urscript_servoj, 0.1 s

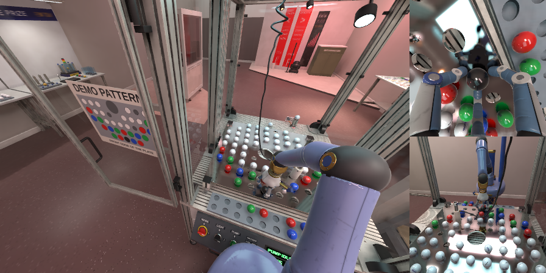R joints 12 36 16 106 -15 39 -108, 516 3 75, 1 0 -100, -50 87 0, 45, tips 0 -31 147, 27 15 146, -26 15 146. Torso joints 543. Base. Head 20 39. Camera 21 180 779, 73 27 -63, 34 -94 0
servoj([0.2097, 0.6328, 0.2749, 1.8563, -0.2550, 0.6779, -1.8807])
rq_move(174)
set_thumb([0.000, -0.031, 0.147])
set_index([0.027, 0.015, 0.146])
set_middle([-0.026, 0.015, 0.146])
set_torso([0.543])
set_base([0.000, 0.000, 0.0000])
set_head([0.3508, 0.6803])

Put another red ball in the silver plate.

rq_move(157)
set_thumb([0.000, -0.036, 0.147])
set_index([0.030, 0.017, 0.146])
set_middle([-0.031, 0.017, 0.146])
set_head([0.3488, 0.6815])
